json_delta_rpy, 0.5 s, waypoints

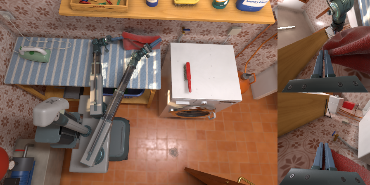R 524 736 195, 79 48 38, 47 -9 -88, 6. L 210 740 196, 92 1 38, 36 35 -87, 5. Camera 348 -144 1400, 1 33 -95, 100 3 2

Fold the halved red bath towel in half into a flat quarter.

{"right": {"position": {"x": -0.2, "y": -0.1, "z": 0.3}, "rotation": {"roll": 0.1, "pitch": 0.0, "yaw": 0.0}, "grip": 0.06}, "left": {"position": {"x": -0.2, "y": -0.1, "z": 0.0}, "rotation": {"roll": 0.1, "pitch": -0.2, "yaw": 0.0}, "grip": 0.00}}
